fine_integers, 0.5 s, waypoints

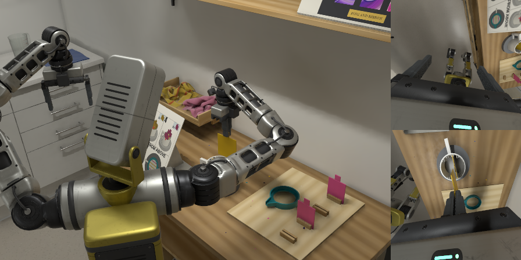R 418 -377 254, -1 0 -100, 60 -80 0, 2. L 383 127 461, 0 0 -100, 0 -100 0, 110. Base. Camera -844 -74 1026, 85 -13 -50, -18 -98 -6
41756,-37712,25372,29779,9997,-101,184,38326,12718,46104,-31415,-35,-9,11000,0,0,0

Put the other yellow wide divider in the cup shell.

44213,-34480,22095,29746,10078,-83,0,38295,12706,46157,-31418,-28,-10,11000,-1,0,-2
